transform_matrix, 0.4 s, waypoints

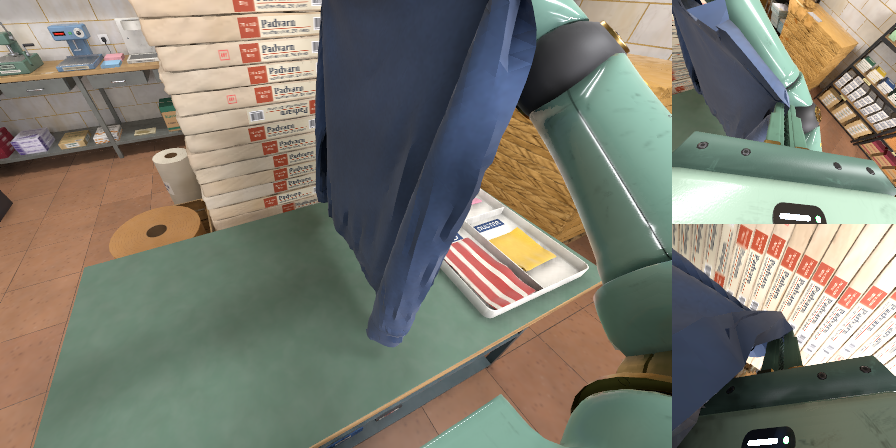R 720 -292 1502, 95 0 -31, 24 64 73, 3. L 317 -283 1504, 51 -72 -47, -74 -65 19, 3. Base. Head -25 42. Camera 113 -36 1481, 68 -31 -67, -42 -91 0
right matrix: -0.199 0.239 0.950 0.720 0.767 0.642 -0.001 -0.292 -0.611 0.728 -0.311 1.502; gripper: 0.003
left matrix: 0.445 -0.736 0.510 0.317 -0.249 -0.649 -0.719 -0.283 0.861 0.193 -0.472 1.504; gripper: 0.003
base: 0.000 0.000 0.000
head: -0.433 0.731

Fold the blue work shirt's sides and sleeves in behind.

right matrix: -0.194 0.236 0.952 0.721 0.767 0.642 -0.003 -0.292 -0.612 0.730 -0.306 1.503; gripper: 0.002
left matrix: 0.443 -0.739 0.508 0.317 -0.249 -0.645 -0.722 -0.282 0.861 0.193 -0.470 1.505; gripper: 0.001
head: -0.435 0.732
